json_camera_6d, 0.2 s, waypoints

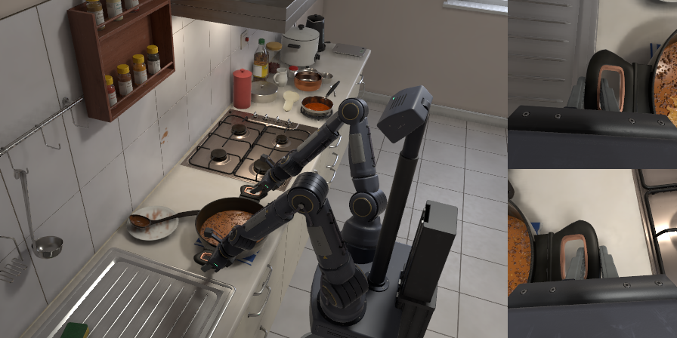R 3 85 1969, -64 45 63, 37 -54 76, 22. L -160 328 1625, -57 52 64, 36 -54 76, 22. Camera 1296, 3 -81 -59
{"right": {"position": [0.003, 0.085, 1.969], "rotation": [-0.678, -0.713, -0.179, 0.369, -0.540, 0.756], "gripper": 0.022}, "left": {"position": [-0.160, 0.328, 1.625], "rotation": [-0.740, -0.661, -0.124, 0.360, -0.545, 0.758], "gripper": 0.022}}

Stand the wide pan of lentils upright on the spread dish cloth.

{"right": {"position": [0.003, 0.087, 1.971], "rotation": [-0.673, -0.715, -0.191, 0.360, -0.541, 0.760], "gripper": 0.040}, "left": {"position": [-0.159, 0.332, 1.627], "rotation": [-0.736, -0.665, -0.124, 0.358, -0.539, 0.762], "gripper": 0.041}}
